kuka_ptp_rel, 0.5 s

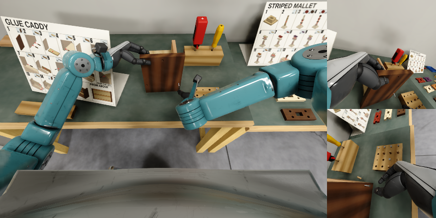R joints 81 22 -117 118 25 -91 -125, 457 -81 879, 79 41 -46, 2 -76 -65, 7, tips 15 31 125, 15 62 125, 7 44 74. L joints 29 24 -23 105 59 -51 50, 527 56 992, -2 -90 -44, -100 0 4, 11, tips 16 -33 124, 21 -59 125, 5 -60 124. Torso joints 327. Base. Head 0 62. Camera 125 0 1363, 47 0 -88, 0 -100 0

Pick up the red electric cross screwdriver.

R: PTP_REL {A1 1.14, A2 7.35, A3 7.17, A4 5.21, A5 5.83, A6 2.65, A7 5.34}
R: GRIP(6.3)
L: GRIP(0.0)
